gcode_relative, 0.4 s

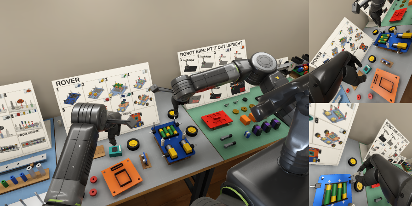R 518 16 133, 0 0 -100, 80 -59 0, 2, tips 16 34 125, 17 57 126, 6 45 62, -10 43 56, -22 42 51. L 444 317 192, 0 0 -100, -80 60 0, 16, tips 15 -25 124, 15 -69 126, 6 -44 74, -10 -40 66, -21 -39 60. Base. Camera -50 439 758, 67 -37 -64, -48 -88 0

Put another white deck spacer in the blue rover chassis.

T1 G91 G1 X-0.3 Y0.8 Z-2.1 A0.0 B0.0 C0.0 S0.0
T2 G91 G1 X0.3 Y0.0 Z-0.2 A0.0 B0.0 C0.0 S16.2
